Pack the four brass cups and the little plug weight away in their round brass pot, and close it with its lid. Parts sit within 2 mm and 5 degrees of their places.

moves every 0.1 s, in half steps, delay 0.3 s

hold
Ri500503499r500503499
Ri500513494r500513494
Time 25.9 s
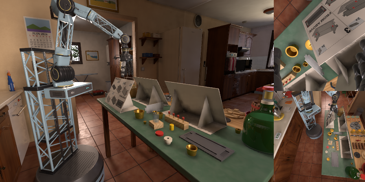C512 R473523538500600499522501598153t500408676i530590678m500590678r470590678e374397516

Ri500521490r500521490
Ri500528482r500528482
Ri500521485r500521485
Ri500512490r500512490
hold
Ri500508494r500508494
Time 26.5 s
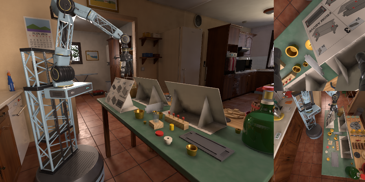C512 R473523537500600499522501598153t500408676i530611668m500590678r470611668e374397516

Ri500507494r500507494
Ri500505496r500505496 B500500498
Ri500503497r500503497 B502500493
B504500487
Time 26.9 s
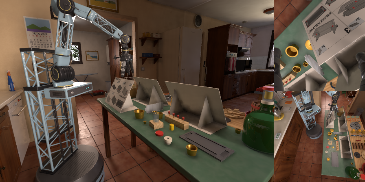C512 R473523537500600499522501598153t500407676i530619662m500590678r470619662e374397516

B505500480
R499500498i500504497r500504497 B506500473
B508500467
R501500497i500503497r500503497 B510500461
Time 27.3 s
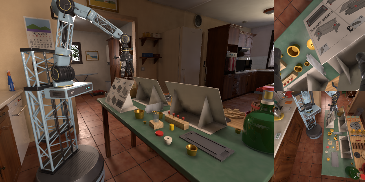C512 R474523535500600499524501597153t500407676i530622659m500590678r470622659e374397515

B511500454
B512499449
B514499444
R499500498 B515499440
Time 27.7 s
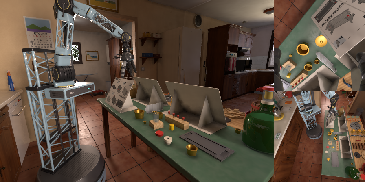C512 R477523520500600499533501594153t500407676i530625657m500590678r470625657e376397510

B516499436
B517499431
B518499428
B518499425
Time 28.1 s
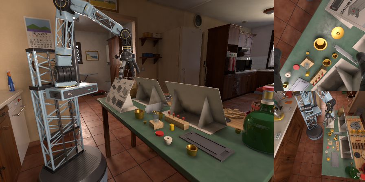C512 R479523493499600500548501588153t500407676i530625657m500590678r470625657e378397500

B519499423
B520498421
R499500498 B520498420
B520498420
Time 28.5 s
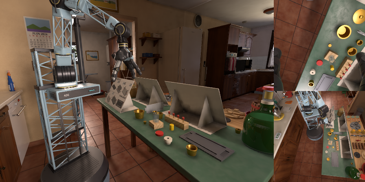C512 R475523459499600500566501576153t500407676i530625657m500590678r470625657e378397488

B520498421
B520498421
B519498422
B519498424
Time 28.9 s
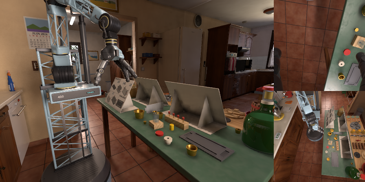C512 R463523423499600500582501558153t500407676i530625657m500590678r470625657e375397474

B518498426
B518498429
B517498432
B516499436
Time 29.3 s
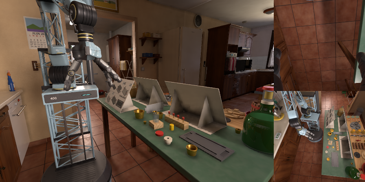C512 R442523391499600500593501537153t500407676i530625657m500590678r470625657e369397462

B514499440
B513499444
B513499449
B512499455
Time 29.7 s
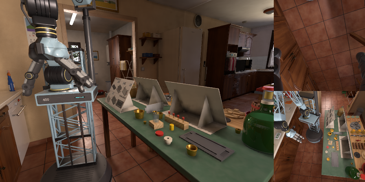C512 R418523368499600500599500517153t500407676i530625657m500590678r470625657e362397452

R503500501 B509499461
B507499466
B506499472
B505499479
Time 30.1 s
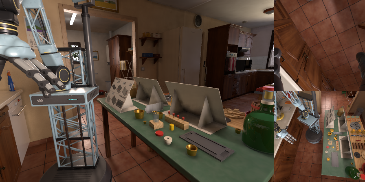C512 R398523354500600500600500501153t500407676i530625657m500590678r470625657e355397446

B504499486
R503498501 B502499493
B502499500
B505499506
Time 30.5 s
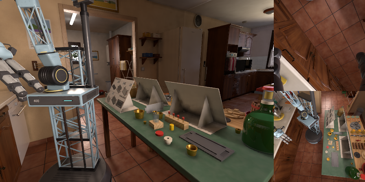C512 R386523349500600500600500493153t500407676i530625657m500590678r470625657e351397444

B509499514
R499502498 B515500524
B520500533
R502500499 B525500540
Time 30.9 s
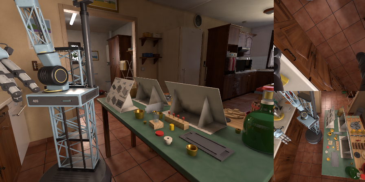C512 R385523347499600500600501492153t500407676i530625657m500590678r470625657e350397443

R502500499 B529501547
B533501556
B537502562
R500500500 B541503567
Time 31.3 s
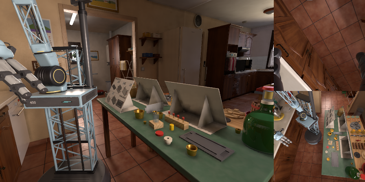C512 R395523342499600500600501499153t500407676i530625657m500590678r470625657e353397434

B545503571
R503500501 B548504573
B550504577
B552505579
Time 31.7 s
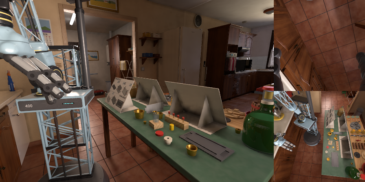C512 R419523335500600500599500516153t500407676i530625657m500590678r470625657e362397419

B554505581
B555505580
B555505580
B555505580
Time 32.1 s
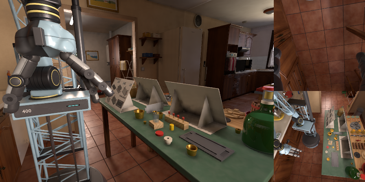C512 R452523331499600500593501537153t500407676i530625657m500590678r470625657e378397401

B555505579
B554505577
B553505574
B551505571
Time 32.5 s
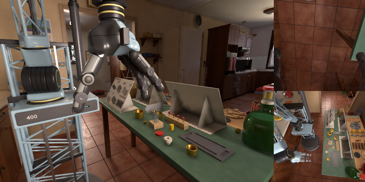C512 R488523335499600500581501558153t500407676i530625657m500590678r470625657e399397385

B549504567
B546504563
B543504560
B539503555
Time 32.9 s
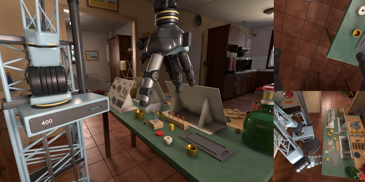C512 R521523347499600500565501576153t500407676i530625657m500590678r470625657e423397375

B535503548
R499500496 B532502543
B527502536
R499500498 B522502530
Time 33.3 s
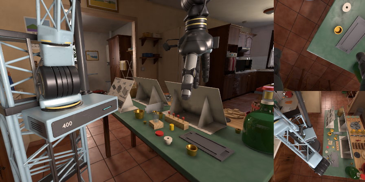C512 R545523362499600500550501586153t500407676i530625657m500590678r470625657e444397371

B518502524
B513501516
R499500496 B507501509
hold
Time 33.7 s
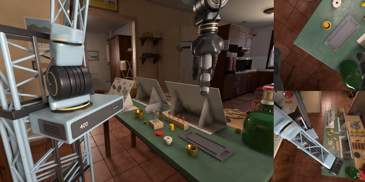C512 R559523374499600500539501592153t500407676i530625657m500590678r470625657e457398371

R498498501
hold
hold
hold
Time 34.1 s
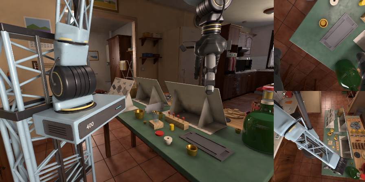C512 R562523376499600499537501593153t500407676i530625657m500590678r470625657e461397371

hold
hold
hold
R498508513t500502500m500498500
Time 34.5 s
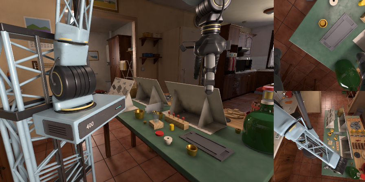C512 R563523377499600500536501593153t500407676i530625657m500590678r470625657e461397371

R496516531t500505500m500495500
R488526557t500509500m500492500
R482534576t500510500m500490500
R476540589t500511500m500489500
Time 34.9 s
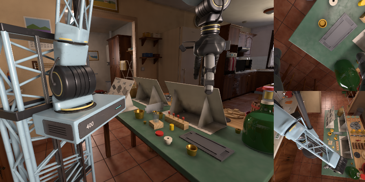C512 R562523378500600500536501593153t500408676i530625657m500590678r470625657e461397371

R476540595t500509499m500489499
R472542597t500507499m500490499
R470542595t500506499m500490499
R471542593502496499500t500506500m500490500
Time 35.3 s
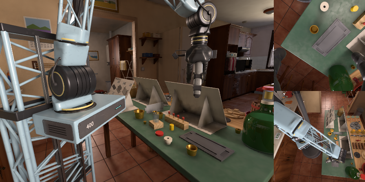C512 R559530393499600499536501593136t500419676i530625657m500578679r470625657e464398373

R473540592502494499500t500507500m500489500
R475542591502490499500t500508500m500488500
R475544591502488499500t500509500m500488500
R474548590500488500500t500509500m500488500
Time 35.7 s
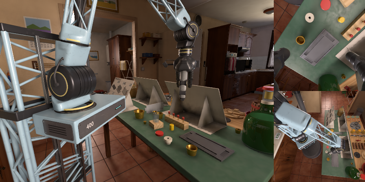C512 R553540414499600499535501593116t500427676i530625657m500566678r470625657e469399377

R474550590500488500500t500509500m500489497
R475544593502490499500t500509500m500495500
R476538595502494499500t500509500m500496498
R479534598502498499500t500509500
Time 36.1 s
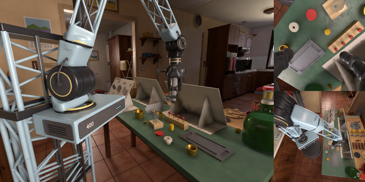C512 R547549434500600499528501596094t500435676i530625657m500552678r470625657e479402382

R482532600502504499500t500509499
R482534600502510499500t500501499m500499499
R481538596502514499500t500505500i500497503m500491498r500497503
R484546593502520499500t500501501i500500501m500501500r500500501
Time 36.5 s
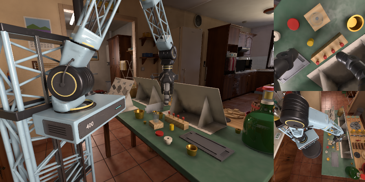C512 R542558454499600499524501597077t500445676i530625657m500545676r470625657e490408391

R488554587502524499500t500505497m500502500
R491566565502524499500t500505500i500499500m500497500r500499500
R493572541502520499500t500501500i500501499m500502500r500501499
R496560518501514497500t500501500m500499500
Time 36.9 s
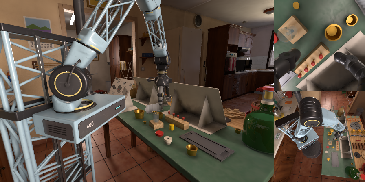C512 R538567475499600499534501594067t500450676i530624658m500540674r470624658e498415405

R496542506501508497500t500500498i500503497m500504500r500503497
R496522499i500504497r500504497
R499506498
Rt500500499
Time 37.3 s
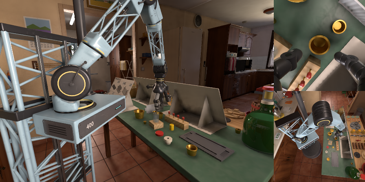C512 R537581485499600499548502588066t500452675i530622660m500542675r470622660e505423419

Ri500501499r500501499
hold
hold
hold
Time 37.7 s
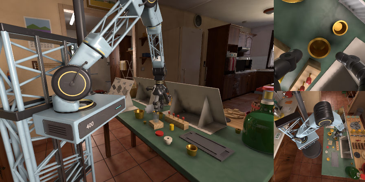C512 R536584486500600499549501587068t500453673i530624657m500544675r470624657e505424421

R502500499
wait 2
R499498498
hold
R500508500
R502524499
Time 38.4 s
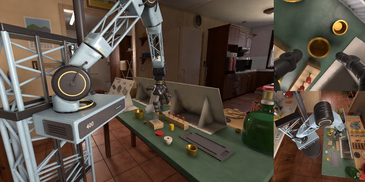C512 R536584486500600499549501587068t500453673i530625657m500544675r470625657e505424420

R504538499
R500548500
R498546501t500504495m500496495
R500534500t500505492m500495492
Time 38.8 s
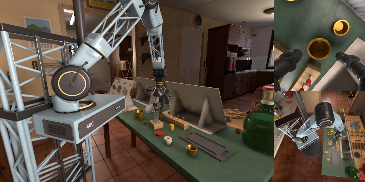C512 R537587485499600499549501587068t500453673i530625657m500544675r470625657e506425421

R502518499t500505492
R499506498t500504493m500496493
Rt500502498m500496493
Rt500497504m500495493
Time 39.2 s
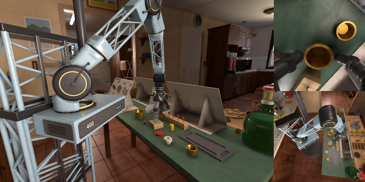C512 R537596485499600499549501587059t500457668i530625657m500540669r470625657e510430426

Rt500500505i500499501m500495501r500499501
Rt500508502i500494505m500488500r500494505
Rt500516497i500493506m500482498r500493506
Rt500517496i500493506m500480495r500493506
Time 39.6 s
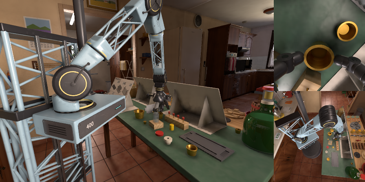C512 R537596485500600499549501587056t500457666i530625657m500537662r470625657e510431426

R500496500t500517494i500492506m500480491r500492506
R500490500t500517492i500492506r500492506
R500478500i500492506r500492506
R497464499i500492505r500492505
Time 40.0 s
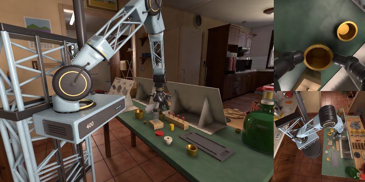C512 R537596485500600499549501587052t500460668i530618663m500535665r470618663e510431426

R497456499i500492505r500492505
R500460500
R501474502i500493504r500493504
R502488499e504498488
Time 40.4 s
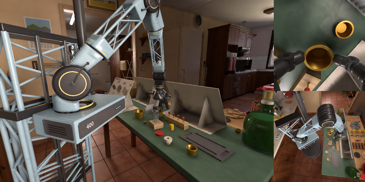C512 R536591485500600499549501587052t500461666i530608670m500536664r470608670e509428424

R500496500e507502491
R500498500e503502497
Rt500515494i500498501r500498501
R500488500
